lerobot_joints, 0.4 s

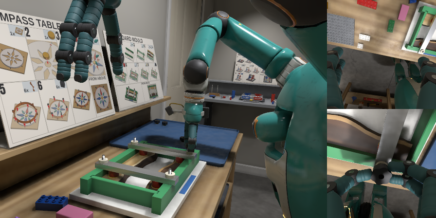R joints 134 49 -114 122 110 -55 168, 363 -73 948, 0 0 -100, 13 -99 0, 23, tips 0 -22 129, 12 17 130, -12 17 130. L joints 117 79 -67 83 -71 116 -54, 470 337 1199, 0 0 -100, 0 -100 0, 126, tips 0 75 145, 12 -74 147, -12 -74 147. Torso joints 456. Base. Camera 298 702 1218, 19 -96 -19, -98 -20 5
{"right_j1.pos": 134.1, "right_j2.pos": 49.4, "right_j3.pos": -113.7, "right_j4.pos": 122.1, "right_j5.pos": 109.9, "right_j6.pos": -55.4, "right_j7.pos": 167.7, "right_grip.pos": 18, "right_thumb_x.pos": 0.0, "right_thumb_y.pos": -22.4, "right_thumb_z.pos": 128.8, "right_index_x.pos": 11.5, "right_index_y.pos": 17.4, "right_index_z.pos": 130.4, "right_middle_x.pos": -11.5, "right_middle_y.pos": 17.3, "right_middle_z.pos": 130.4, "left_j1.pos": 116.7, "left_j2.pos": 79.4, "left_j3.pos": -66.9, "left_j4.pos": 83.4, "left_j5.pos": -71.1, "left_j6.pos": 115.7, "left_j7.pos": -54.1, "left_grip.pos": 100, "left_thumb_x.pos": 0.0, "left_thumb_y.pos": 75.1, "left_thumb_z.pos": 145.5, "left_index_x.pos": 11.5, "left_index_y.pos": -74.1, "left_index_z.pos": 146.5, "left_middle_x.pos": -11.5, "left_middle_y.pos": -74.1, "left_middle_z.pos": 146.5, "t1.pos": 456.5, "forward.pos": 0.0, "left.pos": 0.0, "turn_left.pos": 0.0}

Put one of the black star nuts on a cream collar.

{"right_j1.pos": 137.6, "right_j2.pos": 48.1, "right_j3.pos": -117.8, "right_j4.pos": 122.0, "right_j5.pos": 112.5, "right_j6.pos": -51.9, "right_j7.pos": 173.7, "right_grip.pos": 6, "right_thumb_x.pos": 0.0, "right_thumb_y.pos": -18.2, "right_thumb_z.pos": 127.3, "right_index_x.pos": 11.5, "right_index_y.pos": 14.4, "right_index_z.pos": 129.4, "right_middle_x.pos": -11.5, "right_middle_y.pos": 14.1, "right_middle_z.pos": 129.3, "left_j1.pos": 116.7, "left_j2.pos": 79.4, "left_j3.pos": -66.9, "left_j4.pos": 83.4, "left_j5.pos": -71.1, "left_j6.pos": 115.7, "left_j7.pos": -54.1, "left_grip.pos": 100, "left_thumb_x.pos": 0.0, "left_thumb_y.pos": 75.1, "left_thumb_z.pos": 145.4, "left_index_x.pos": 11.5, "left_index_y.pos": -74.1, "left_index_z.pos": 146.5, "left_middle_x.pos": -11.5, "left_middle_y.pos": -74.1, "left_middle_z.pos": 146.5, "t1.pos": 456.4, "forward.pos": -0.1, "left.pos": -0.2, "turn_left.pos": 0.0}
